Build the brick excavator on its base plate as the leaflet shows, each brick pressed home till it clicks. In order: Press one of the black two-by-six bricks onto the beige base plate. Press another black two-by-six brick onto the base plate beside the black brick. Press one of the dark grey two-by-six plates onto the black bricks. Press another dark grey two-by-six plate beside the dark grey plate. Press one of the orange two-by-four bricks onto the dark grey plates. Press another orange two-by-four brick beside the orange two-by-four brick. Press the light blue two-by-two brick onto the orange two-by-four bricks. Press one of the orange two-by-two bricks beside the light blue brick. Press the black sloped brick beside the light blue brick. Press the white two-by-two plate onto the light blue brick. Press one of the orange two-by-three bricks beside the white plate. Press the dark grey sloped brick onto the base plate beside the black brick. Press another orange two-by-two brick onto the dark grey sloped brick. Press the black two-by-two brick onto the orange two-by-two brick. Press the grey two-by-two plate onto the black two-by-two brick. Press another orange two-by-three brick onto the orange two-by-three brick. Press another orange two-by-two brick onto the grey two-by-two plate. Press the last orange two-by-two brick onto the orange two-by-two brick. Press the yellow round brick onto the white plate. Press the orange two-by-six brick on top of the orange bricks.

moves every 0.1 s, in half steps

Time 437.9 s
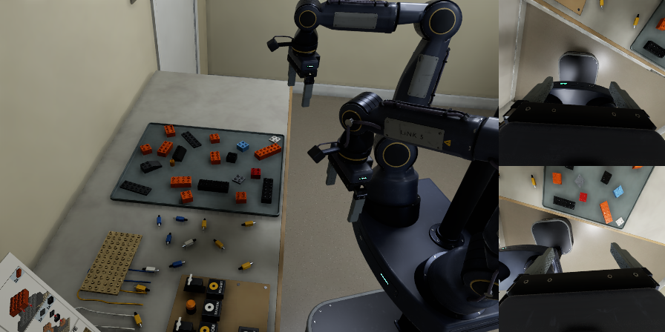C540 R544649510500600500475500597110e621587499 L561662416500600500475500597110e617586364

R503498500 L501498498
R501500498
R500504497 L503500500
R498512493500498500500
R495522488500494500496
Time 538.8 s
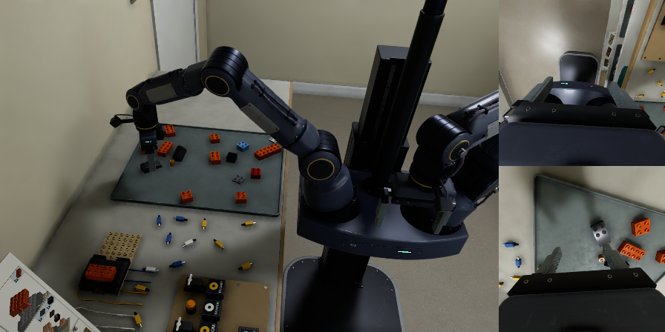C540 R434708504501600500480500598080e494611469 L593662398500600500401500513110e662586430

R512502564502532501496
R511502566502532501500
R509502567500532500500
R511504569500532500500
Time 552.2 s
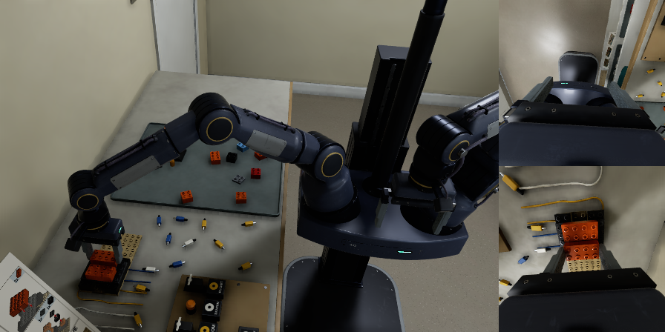C540 R421712410499600500401499512062e488624439 L593662398500600500401500513110e662586430

R501508498
R500506500
R502504501
hold
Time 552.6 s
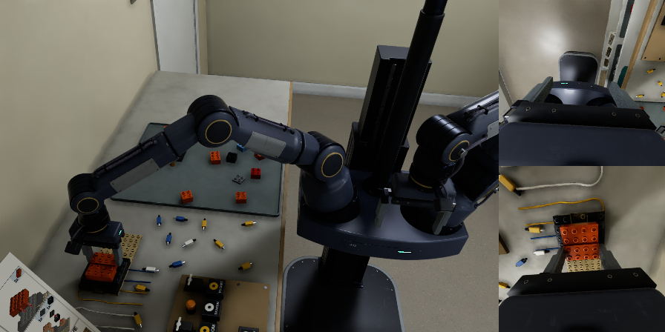C540 R421714410499600500401499512062e488625438 L593662398500600500401500513110e662586430

hold
hold
hold
hold
hold
hold
hold
hold
R503496500
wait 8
R503500503
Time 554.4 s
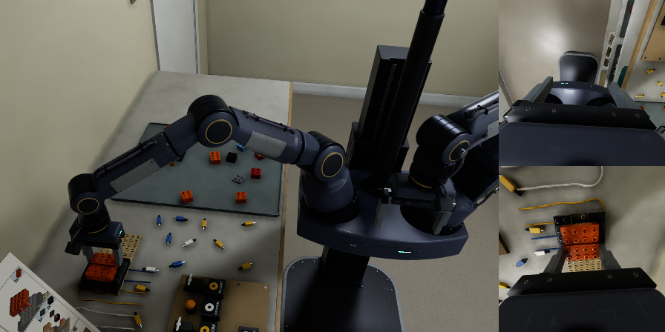C540 R421714409499600500401499512062e488625438 L593662398500600500401500513110e662586430

R503506503
R502510501
R502514501
R502520501
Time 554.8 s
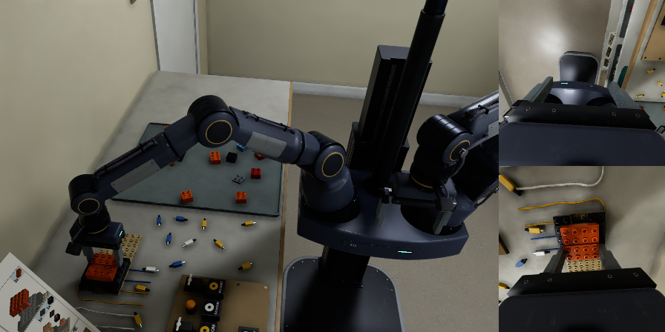C540 R421714409499600500401499512062e488625438 L593662398500600500401500513110e662586430

R502524501
R502524501
R502524501
R502526501
R502528501
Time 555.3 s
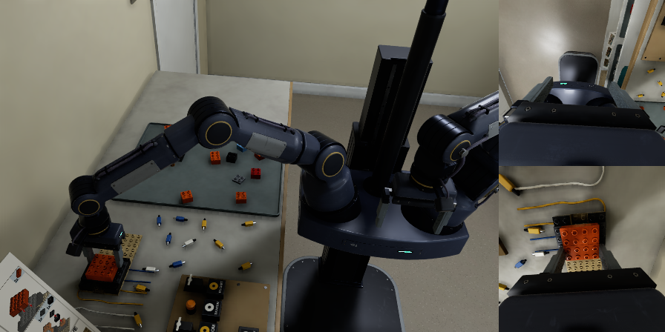C540 R421715409499600500401499512062e487626438 L593662398500600500401500513110e662586430

hold
R502530501
hold
hold
R502530501
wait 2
R502526501
R502516501
R502510501
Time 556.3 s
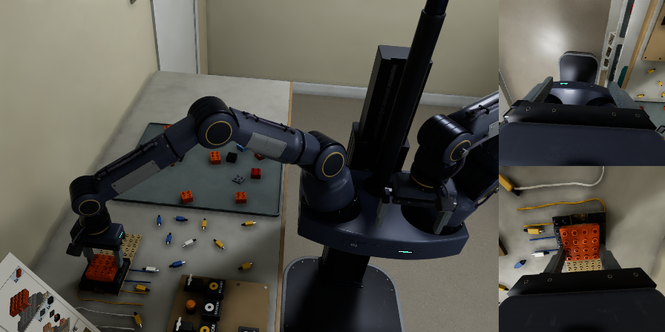C540 R421715409499600500401499512062e487626438 L593662398500600500401500513110e662586430

R502504501
R502502501
R503500503
R503498503
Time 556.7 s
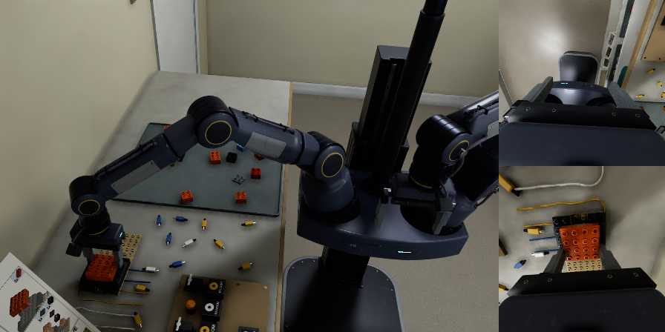C540 R421715409499600500401499512062e488625438 L593662398500600500401500513110e662586430

hold
hold
hold
R503498503501500498514
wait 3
